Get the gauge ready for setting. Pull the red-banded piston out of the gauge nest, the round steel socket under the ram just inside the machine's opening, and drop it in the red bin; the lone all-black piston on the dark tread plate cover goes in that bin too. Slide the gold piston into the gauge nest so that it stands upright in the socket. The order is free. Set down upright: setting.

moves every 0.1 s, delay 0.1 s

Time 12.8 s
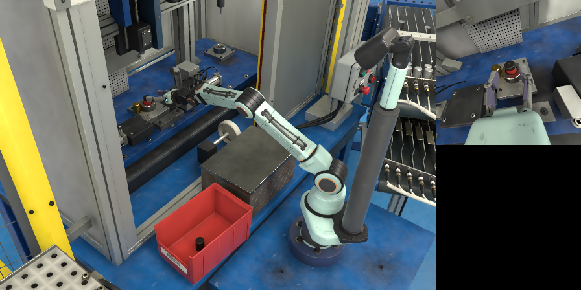C539 R444702569427536558562500578040e520658492

R490507510e490519505
R485511514e488527508
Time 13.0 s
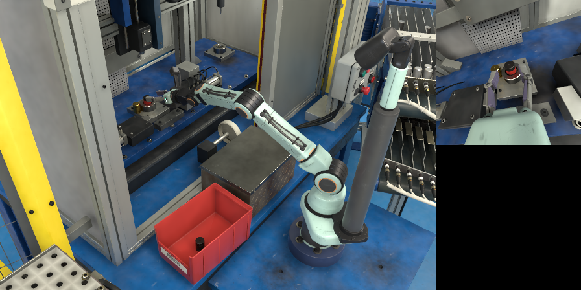C539 R443703570427536558562500578040e520658492

R484511514e489529510
R486510512
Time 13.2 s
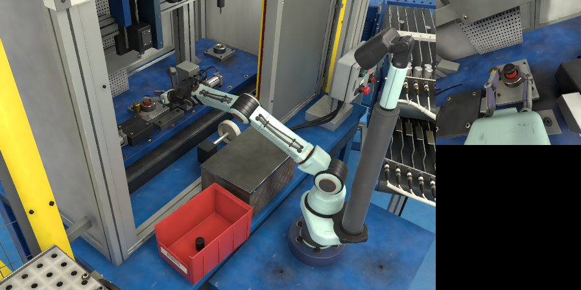C539 R440705574427536558562500578040e516666495

R489507508
R494504505
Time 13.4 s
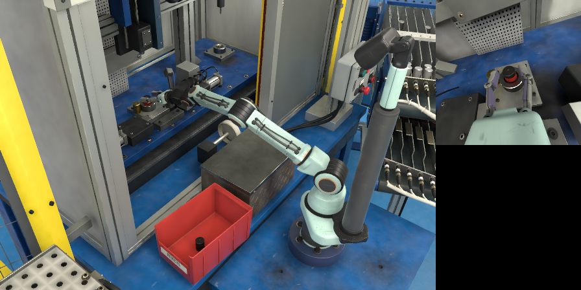C539 R438707575427536558562500578040e516668496

hold
hold
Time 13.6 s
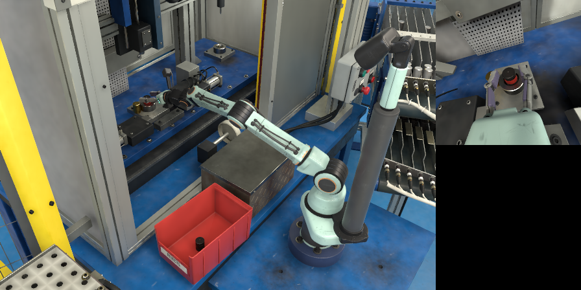C539 R437707576427536558562500578040e515671497

R500499500501500500476
hold
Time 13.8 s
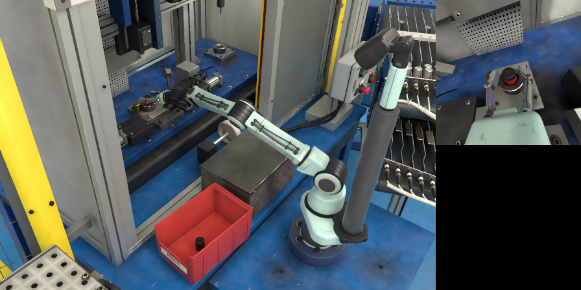C539 R437707576427536558562500578040e515671497

hold
hold
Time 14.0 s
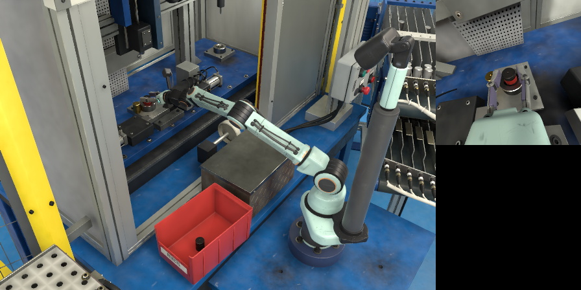C539 R437707576427536558562500578025e515671497

hold
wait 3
R500492500
